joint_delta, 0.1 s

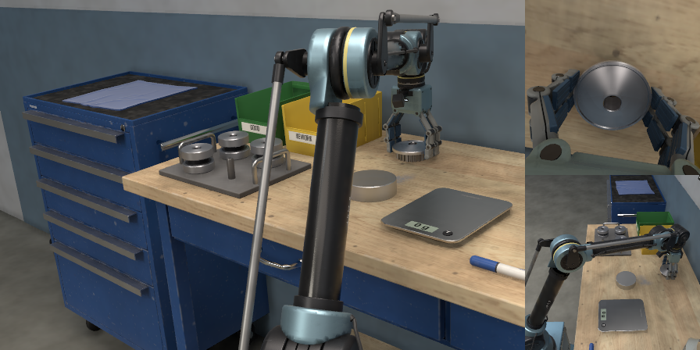R joints -23 31 98 0 90 23, 987 313 21, 0 0 -100, 0 100 0, 95. Camera -406 -653 570, 64 69 -33, 71 -70 -9

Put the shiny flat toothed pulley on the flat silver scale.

R500497481500500500484
